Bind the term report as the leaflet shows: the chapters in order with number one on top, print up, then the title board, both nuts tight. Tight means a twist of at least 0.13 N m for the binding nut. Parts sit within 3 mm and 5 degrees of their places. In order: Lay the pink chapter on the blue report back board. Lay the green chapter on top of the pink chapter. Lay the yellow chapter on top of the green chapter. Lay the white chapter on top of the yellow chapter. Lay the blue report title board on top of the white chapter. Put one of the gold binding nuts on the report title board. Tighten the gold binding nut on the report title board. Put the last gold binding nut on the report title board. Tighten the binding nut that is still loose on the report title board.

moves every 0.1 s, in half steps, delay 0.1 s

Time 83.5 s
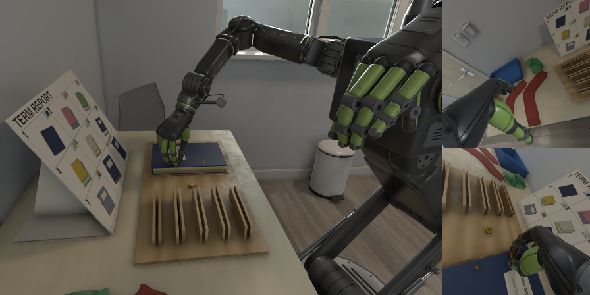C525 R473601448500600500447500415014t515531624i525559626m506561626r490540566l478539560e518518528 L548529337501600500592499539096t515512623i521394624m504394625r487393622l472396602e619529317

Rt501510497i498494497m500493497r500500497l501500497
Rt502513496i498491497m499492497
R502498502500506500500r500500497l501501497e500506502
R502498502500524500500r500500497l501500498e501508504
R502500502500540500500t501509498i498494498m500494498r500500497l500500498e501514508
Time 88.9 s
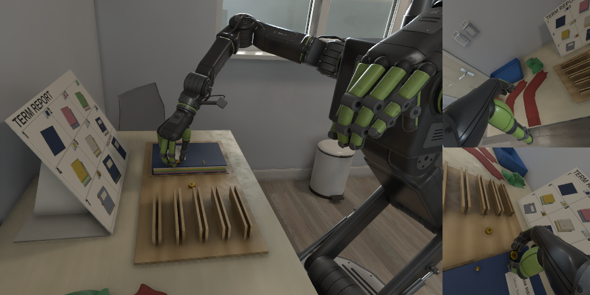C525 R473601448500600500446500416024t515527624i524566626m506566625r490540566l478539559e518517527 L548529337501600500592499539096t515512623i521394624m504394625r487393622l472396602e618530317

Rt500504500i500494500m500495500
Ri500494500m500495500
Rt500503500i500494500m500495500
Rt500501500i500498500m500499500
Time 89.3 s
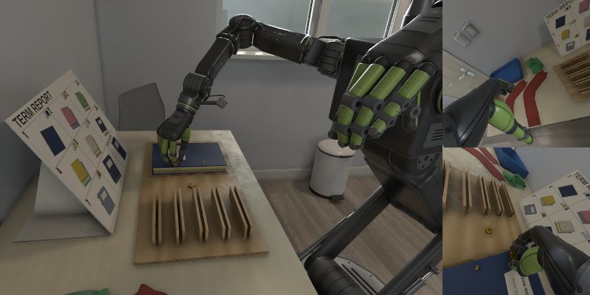C525 R473601448499600500446499416014t515531624i524559626m506560626r490540566l478539559e518517527 L548528337501600500592499539096t515512623i521394624m504394625r487393622l472396602e618530317

Rt500506498i499496498m500497498r500500499
Rt501512496i499494497m500495497r500500497l501500497
Rt501514496i499493497m500494497
R502498502500506500500r500500497
R504498501500524498500i498492497m500493497r500500497l501500498e500502502
R504498501500540498500l501500498e499516504
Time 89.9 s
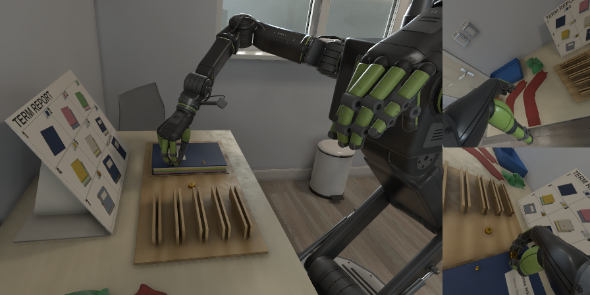C525 R473601448500600500443500418012t515533624i524559625m506560625r490540563l479539556e518517527 L548528337501600500592499539096t515512623i521394624m504394625r487393622l472396602e618530317

R502500502500552500500t503512496i498493498r500500497l500500498e497536507
R502500502500570500500l500500498e494552503
R502498502500586500500m499492497r500501497l500500498e487552484
R500498502500600500500
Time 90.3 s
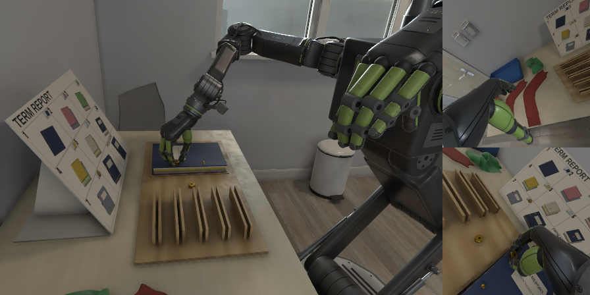C525 R473601448500600500413500451012t515533624i524559626m507561625r490540559l479539554e518523528 L548528337501600500592499539096t515512623i521394624m504394625r487393622l472396602e618530317

R500500502500610500500i498491497r500501498l500501498
R500500502500618500500
R502498502500620500500
R502498502500620500500r499501499l500501499e484504393 Le498500502
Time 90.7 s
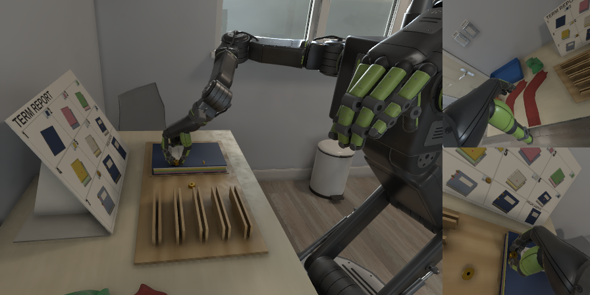C525 R473601448500600499405500530012t515533624i524559626m506560625r490541557l479540552e513529515 L548529337501600500592499539096t515512623i521394624m504394625r487393622l472396602e619529317

R503498504500618500500
R503498504502618498500e496514403
R503500504502618498500r500501499l500501500e502502404
R503498504500616498500
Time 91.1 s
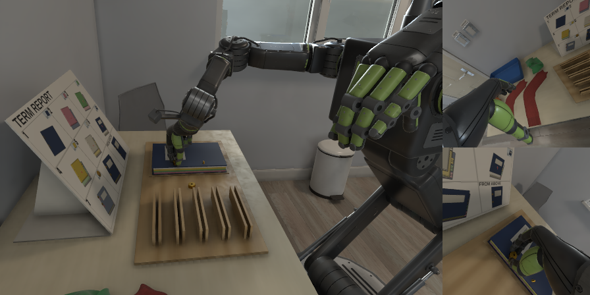C525 R473601448500600500463500593012t516532624i524559626m506559625r490542556l478541551e510531494 L548529337501600500592499539096t515512623i521394624m504394625r487393622l472396602e619529317

R503498504500618500500e513510419
R503498504500606500500
R503496504500588500500i499493498m500497499
R503498504498558500500t500506499i499497499m500498499
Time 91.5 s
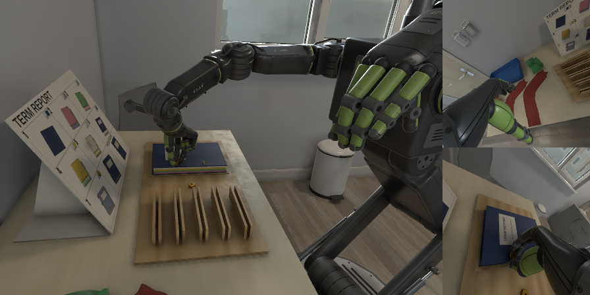C525 R473601448500600500544500590012t516532624i524558625m506558625r490543556l478542551e513533477 L548529337501600500592499539096t515512623i521394624m504394625r487393622l472396602e619529317

R503498504498524500500t500499500i500501500m500500499
Rt500498500i500503500m500502500
Rt501496500i500504500m500504500
Rt500494500i500509500m500508501r500499502l500499502
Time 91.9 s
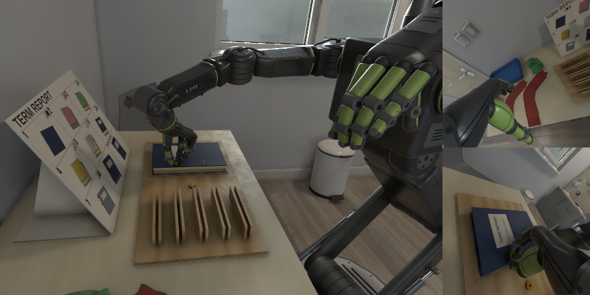C525 R473601448500600500559500581016t516529624i524560626m506560624r490543556l478542551e514536474 L548528337501600500592499539096t515512623i521394624m504394625r487393622l472396602e619529317

Rr500499504
Rt499499500m500505500r500497505l501498506
Rm500502500r500499506l501499503
Rr500500504l501498503
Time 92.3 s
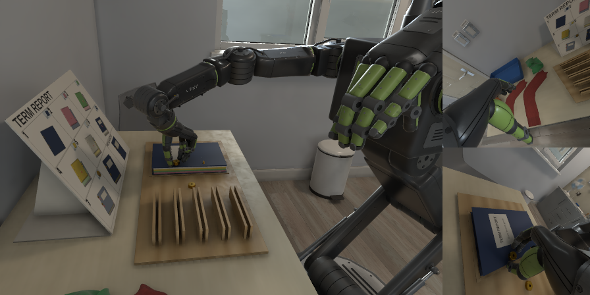C525 R473601448500600500559500581029t516524624i524568626m506567625r490540560l478540555e514536474 L548529337501600500592499539096t515512623i521394624m504394625r487393622l472396602e619529317

Rr500501503l501499503
Rr500500502
Rr500500502l500500502
hold
R500498502500482500500r500500501l500500501
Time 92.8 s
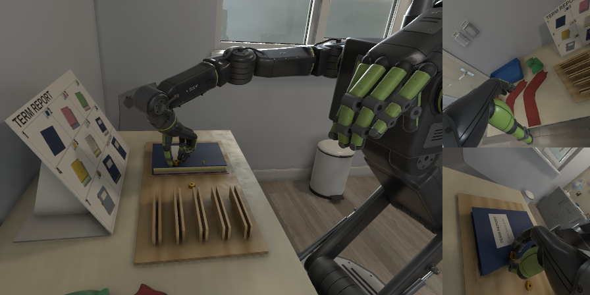C525 R473601448500600500559500581028t515525624i524569626m506568625r490541565l479539559e514536474 L548529337501600500592499539096t515512623i521394624m504394625r487393622l472396602e619529317

R500496502500452500500
R500496502500420502500
R502498502500396502500
R502498502502386500500
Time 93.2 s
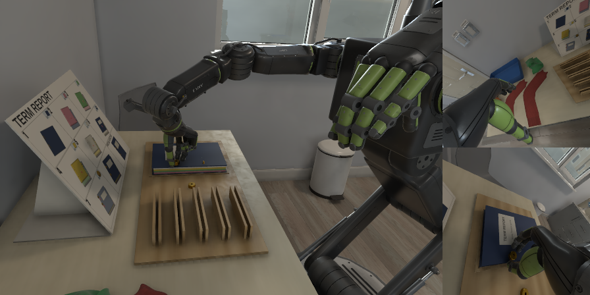C525 R473601448500600500529500596028t515525624i524569626m506568625r490541566l479539559e512532479 L548529337501600500592499539096t515512623i521394624m504394625r487393622l472396602e619529317

R502498502502384500500
R502498502500384500500
R502498502500382500500e501462581
R502498502500382500500
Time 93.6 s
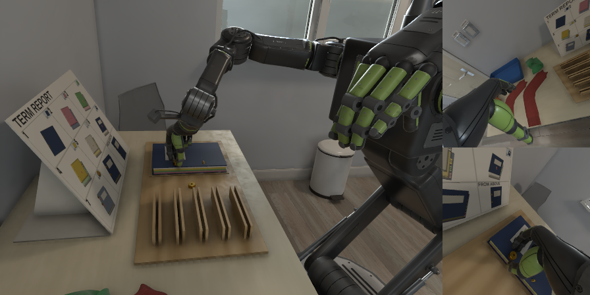C525 R473601448500600500445500584028t515525624i524569626m506568625r490541566l479539559e511524493 L548529337501600500592499539096t515512623i521394624m504394625r487393622l472396602e619529317

R504498501500384500500
R504498501500384500500
R502498502500382500500e524486591
R500498502500392500500
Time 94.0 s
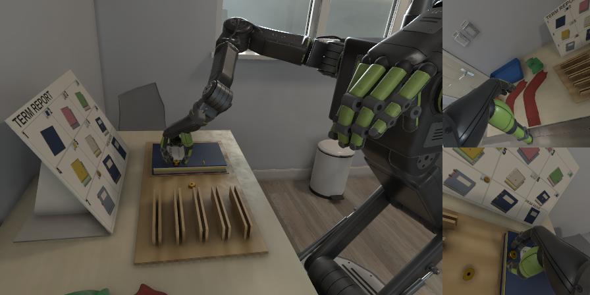C525 R473601448500600500401500511028t515525624i524569626m506568625r490541566l479539559e513519513 L548529337501600500592499539096t515512623i521394624m504394625r487393622l472396602e619529317

R500498502498408502500
R500498502498418500500e516480532
R500500502500432500500
R498496500500446500500
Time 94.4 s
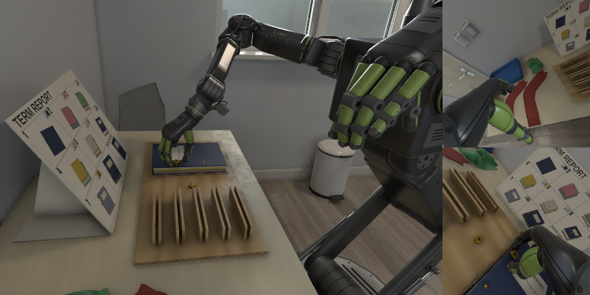C525 R474601448500600501419501442028t515525624i524569626m506568625r490541566l479539559e517516525 L548528337501600500592499539096t515512623i521394624m504394625r487393622l472396602e619529317

R498498502500456500500e500500500
R496496501498462500500t500505500i500494500m500496500
R498500502498478500500
R500498502i500494500m500495500
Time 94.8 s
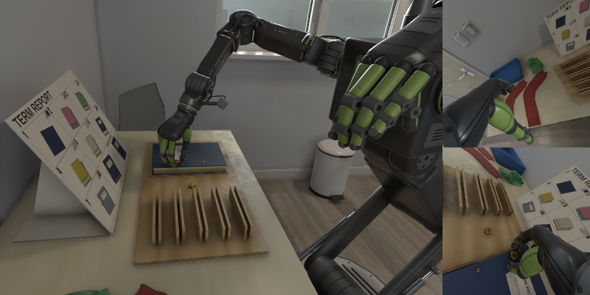C525 R473601448500600500444501417026t515526624i524567626m506567625r490541566l479539559e518515525 L548529337501600500592499539096t515512623i521394624m504394625r487393622l472396602e619529317

Rt500504500i500494500m500495500
Rt500504500i500494500m500495500
Rt500504500i500493500m500498500
Rt500501499i499497499
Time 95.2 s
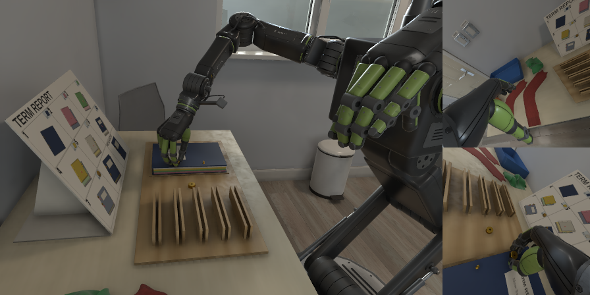C525 R473601448500600500447500415014t515531624i524560626m506562626r490541566l479539559e518516526 L548528337501600500592499539096t515512623i521394624m504394625r487393622l472396602e619529317

Rt500507498i499496498m500497498r500500499l500500499
Rt501510496i498495497m500495497r500500497l501500497
Rt501510497m500495498
R502498502500506500500r500500497l501501497e500500500
R502498502500522500500t501508498r500500497l501501497e500498498
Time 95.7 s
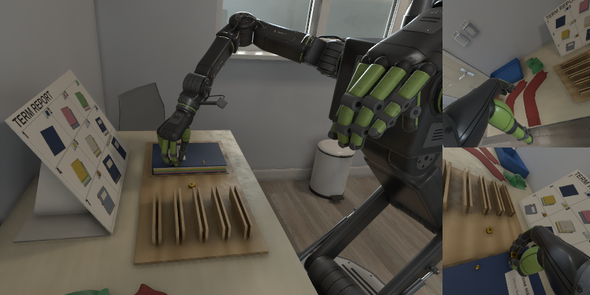C525 R473601448500600500447500415012t515533624i524559625m506561625r490540564l479539557e518516526 L548528337501600500592499539096t515512623i521394624m504394625r487393622l472396602e619529317

R502498502500538500500e498510500
R502498502500546500500r500500497l500500498e497528507
R502500502500562500500e495550509
R500498502500580500500t502510497i499493498m500494497r500501497l500500498e491552495
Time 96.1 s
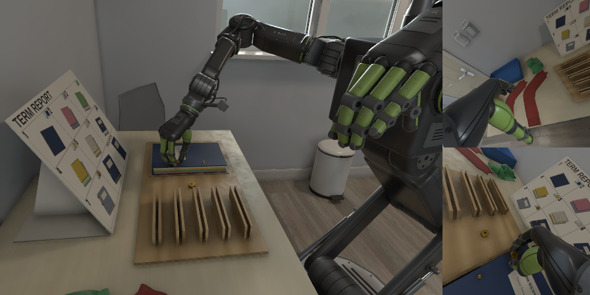C525 R473601448500600500428500430012t515533624i524559625m506561625r490540560l479540554e518518527 L548528337501600500592499539096t515512623i521394624m504394625r487393622l472396602e619529317

R500498502498594500500t502512497i499492498m500493497l500501498
R500498502498608500500r500501498
R500498502500616498500t501512496r499501498
R500498502500618498500l500501499
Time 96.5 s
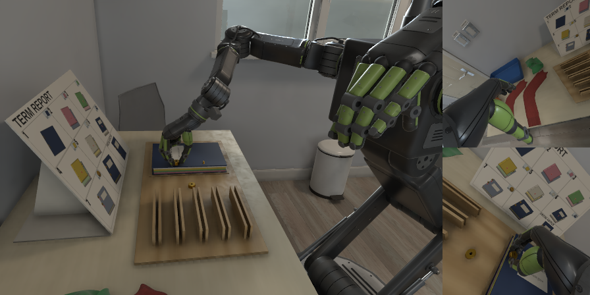C525 R473601448500600500400500492012t515533624i524559626m506561625r490541557l479541552e515526520 L548528337501600500592499539096t515512623i521394624m504394625r487393622l472396602e619529317

R501498504500618500500e482506395
R503498504500618500500
R503498504502618500500
R503500506502616498500e501520411
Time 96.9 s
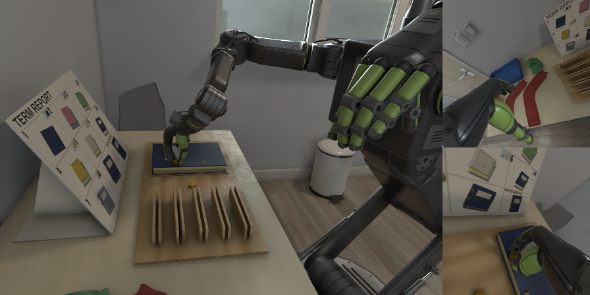C525 R473601448500600499431500572012t515533624i524558626m506560625r490542556l478542551e511528500 L548529337501600500592499539096t515512623i521394624m504394625r487393622l472396602e618530317

R503500506500618498500e507504412 Le506496499
R503498506500618500500e512502415 Le502500500
R503498504500610500500
R503498504498594500500
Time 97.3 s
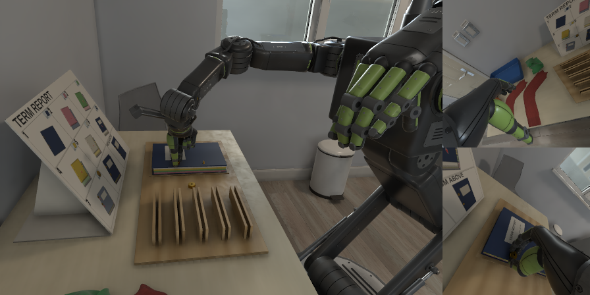C525 R473601448500600500511500599012t515532624i524558626m506560624r490542556l478542551e512531481 L548529337501600500592499539096t515512623i521394624m504394625r487393622l472396602e619529317

R503498506498568500500t501508498i499496498m500497499r500501500
R503498506500534500500t500501500i500499500m500499500r500501500
R503498504t500499500i500502500m500502500r500499500
Rt500497500i500504500m500504500r500499500
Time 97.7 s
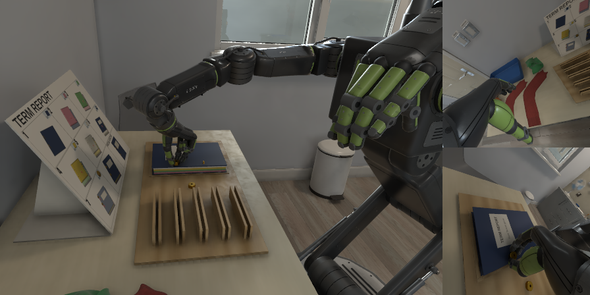C525 R473601448500600501559499581013t515531624i524558625m507559625r490543556l478542551e514536473 L547529337501600500592499539096t515512623i521394624m504394625r487393622l472396602e619529317

Rt500494500i501511500m500508500r500499501l500499501
R501498504498500500500t500494500i500510500r500499502l501497503
Rt500497500i499506500r500499506l501498505
Ri499501500r500499505
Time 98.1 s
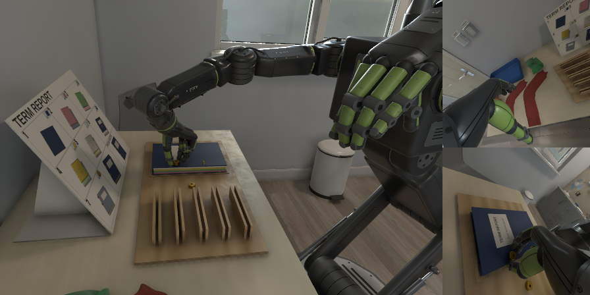C525 R473601448500600500559500581027t515525624i525568626m507566625r490541557l478540552e514536473 L548528337501600500592499539096t515512623i521394624m504394625r487393622l472396602e619529317

Rt500501500m500501501
Ri500499500r500500502l500500502
Rr500500502
Rr500500502l500500502
Rr500500502
R501498504500488500500r500500502l500500502
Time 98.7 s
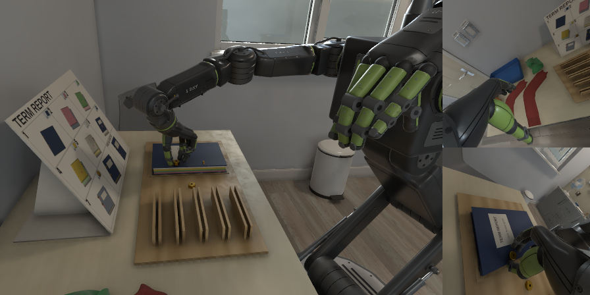C525 R473601448500600500559500581028t516525624i524568626m507568626r490540564l478539557e514536473 L548529337501600500592499539096t515512623i521394624m504394625r487393622l472396602e619529317

R501496504500460500500
R500494502500430502500
R500496502500404502500
R500498502500388500500e490452550
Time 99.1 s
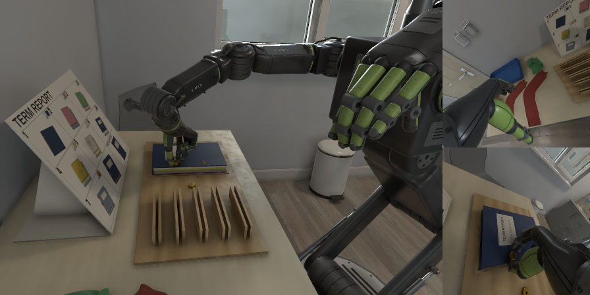C525 R473601448500600500534500594028t516525624i524568626m507568626r490540566l478539559e512532478 L548529337501600500592499539096t515512623i521394624m504394625r487393622l472396602e619529317

R502498502502382500500
R504498501502382500500
R502496500500384500500
R502498502500384500500
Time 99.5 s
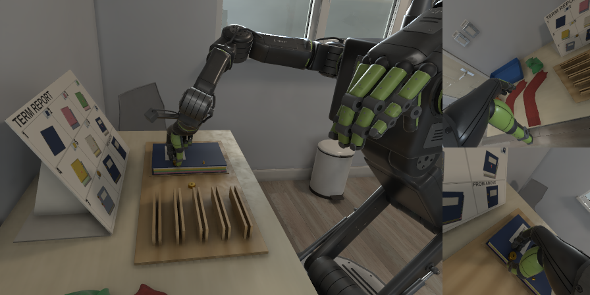C525 R473601448500600500450500587028t516525624i524568626m507568626r490540566l478539559e511522491 L548528337501600500592499539096t515512623i521394624m504394625r487393622l472396602e618530317

R504500501500384500500e509476588
R504500501500382500500e515492599
R502498502500384500500e520510604
R502498502500390500500
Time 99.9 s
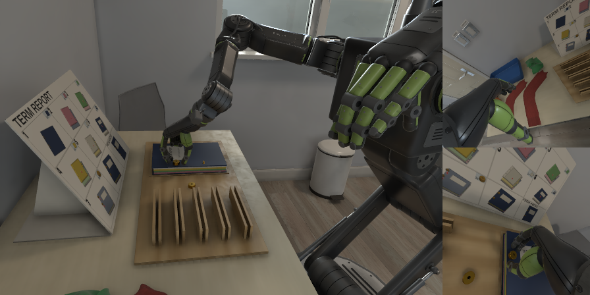C525 R473601448500600500401500517028t516525624i524568626m507568626r490540566l478539559e513517511 L548528337501600500592499539096t515512623i521394624m504394625r487393622l472396602e618529317

R500496502498404500500
R500498502498416500500
R500500502500426500500
R498498502500440500500
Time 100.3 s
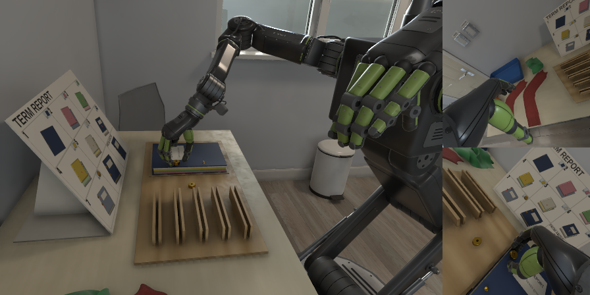C525 R474601448500600501416501445028t516525624i524568626m507568626r490540566l478539559e517518526 L548528337501600500592499539096t515512623i521394624m504394625r487393622l472396602e618529317

R496498503498450500500
R498498500498460500500t499505500i500494500m500494500
R500498502500476502500
Rt500505500i500494500m500494500
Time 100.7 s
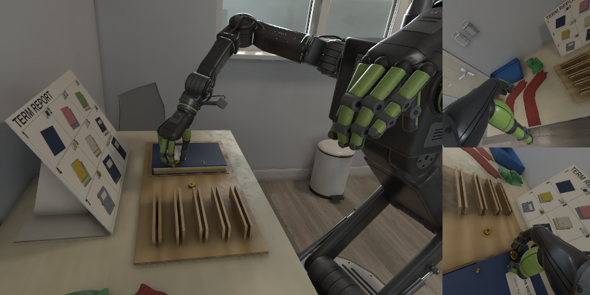C525 R473601448500600500443500418026t515526624i524567626m507567626r490540566l478539559e518517527 L548528337501600500592499539096t515512623i521394624m504394625r487393622l472396602e618529317

R502500502500498500500t500504500i500494500m500494500
Rt500504500i500494500m500494500
Rt500504500i500493499m500499499
R502498502t500503499i499497499m500497498
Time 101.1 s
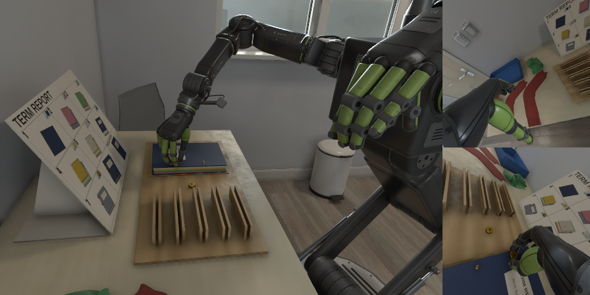C525 R473601448500600500447500415014t515531625i524560626m507561626r490540566l478539559e518518527 L548528337501600500592499539096t515512623i521394624m504394625r487393622l472396602e618529317

Rt501509497i498496498m499494497r500500498l501500498
Rt501512496i498494497m499492497r500500497
Rt501509497i499494498m500494498l501501497
R502498502500504500500m500494498r500500497
R502498502500522500500r500500497l501500498e500500500
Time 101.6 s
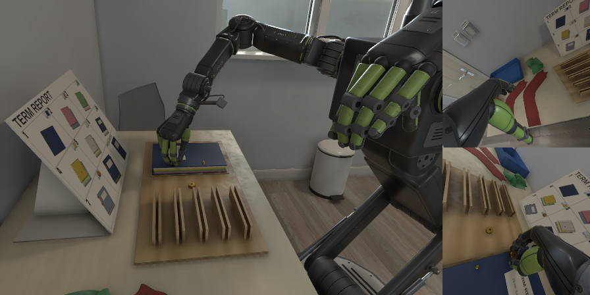C525 R473601448500600500446500416012t515533624i524559626m506560626r490540563l479540557e518518527 L548528337501600500592499539096t515512623i521394624m504394625r487393622l472396602e618529317

R502498502500538500500l500500498e501510506
R502500502500550500500t501510497m500493497r500500497l500500498e499528508
R502500502500566500500t502511497i498493498m500492497l500500498e495554505
R502498502498582500500t502513496i498493497m500491496r500501497l500501498e490554491
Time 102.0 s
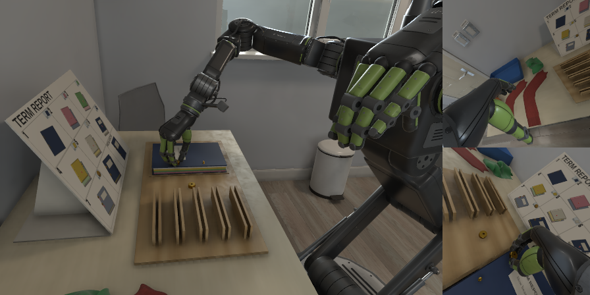C525 R473601448500600501424501435012t514533624i524559626m507561626r490540560l479540554e518520528 L548529337501600500592499539096t515512623i521394624m504394625r487393622l472396602e618530317

R500498502498596500500m499491496l500501498
R500500502500608500500
R500498502500616500500r500501499l500501499
R500498502500620500500
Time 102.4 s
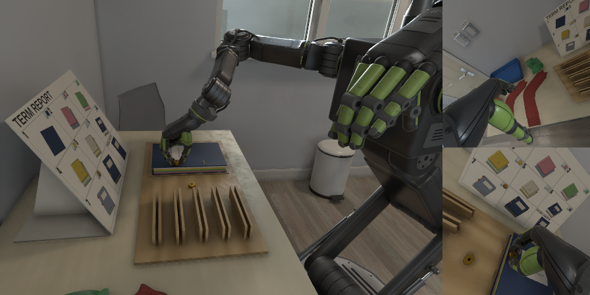C525 R473601448500600500400500504012t515533624i524559625m506560625r490541557l478541552e515528521 L548528337501600500592499539096t515512623i521394624m504394625r487393622l472396602e618530317

R501498504500620500500e482504395
R501498504500618500500m500493497r499501499
R503498504500618500500
R503500506500618498500
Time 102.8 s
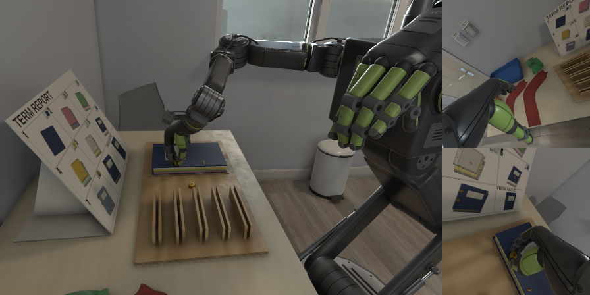C525 R473601448500600500441500580012t515532624i524559625m506559625r490542556l478542551e510530500 L548529337501600500592499539096t515512623i521394624m504394625r487393622l472396602e618530317

R503500506500616498500
R503498504500618500500e511488411
R503498504500610500500e514478416
R499494504500592502500m500497499r500501499l500500499
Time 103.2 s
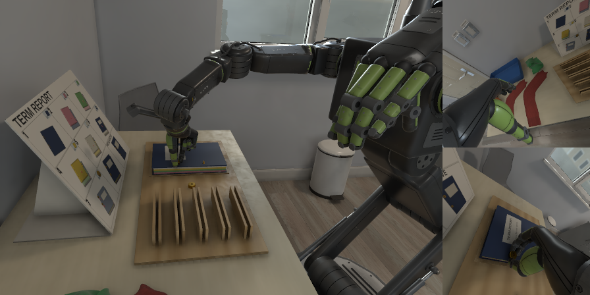C525 R473601448500600500524500597012t515532624i524559625m506558625r490542556l478542551e512534482 L547528337501600500592499539096t515512623i521394624m504394625r487393622l472396602e618530317

R501496504498564500500t501508498i499496499m500498499r500501500
R501496506498530500500t501501500i500499500m500499500r500499500l500500501
Rt501498500i500502500m500501500r500499500l500500501
Rt501496500i500504500m500503500
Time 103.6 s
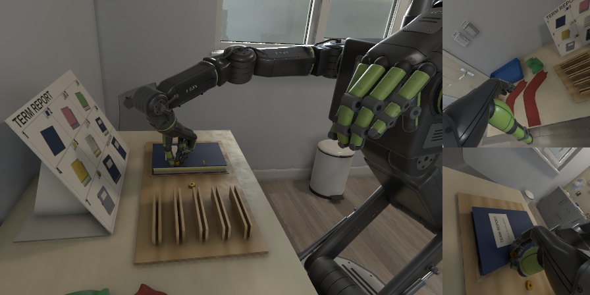C525 R473601448500600500559500581014t514530624i524559625m506559625r490542556l478542551e514535474 L548529337501600500592499539096t515512623i521394624m504394625r487393622l472396602e618530317

Rt501494500i500509500m500509500r500500502l501500501
R500498502t501494500m500509500r500500504l501498503
R500498502500500500500t500498500m500506500r500499503l501497504
Rr500499506l501499505
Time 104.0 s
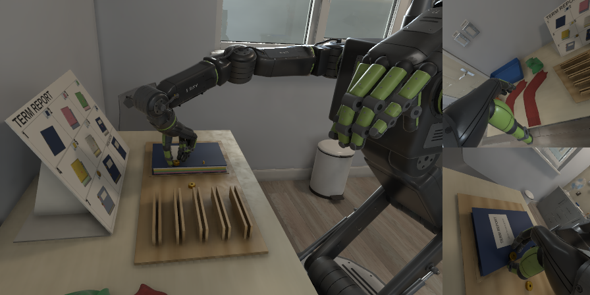C525 R473601448500600500559500581029t515524624i524568625m506567625r490542559l478540554e514535474 L548528337501600500592499539096t515512623i521394624m504394625r487393622l472396602e618530317

Rl500500503
Rt500501500r500499504l500501503
Rr500500502l500500502
Rr500500502
hold
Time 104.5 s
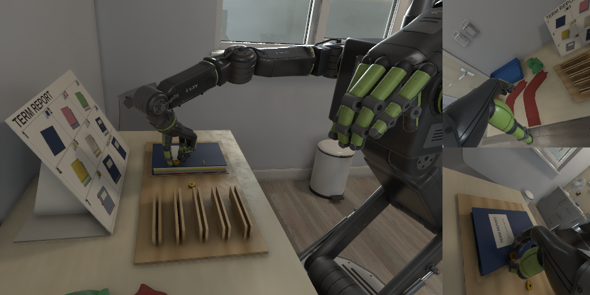C525 R473601448500600500559500581028t515525624i524569625m506568625r490540565l478540559e514535473 L548529337501600500592499539096t515512623i521394624m504394625r487393622l472396602e618530317

R500498502500486500500
R500496502500456500500
R502494502500426500500
R502494502500402500500
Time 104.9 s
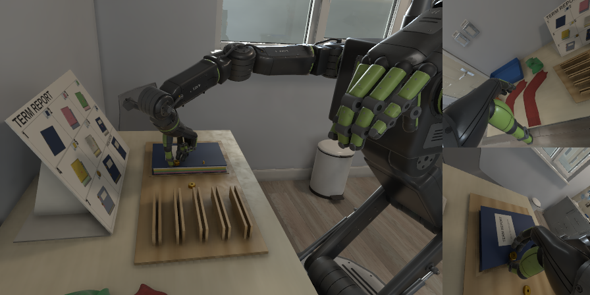C525 R473601448500600500540500592028t515525624i524569625m506568625r490540566l478539559e513534475 L548529337501600500592499539096t515512623i521394624m504394625r487393622l472396602e618530317

R502498502500388502500
R502498502500384502500
R502498502502382500500
R502498502502384500500
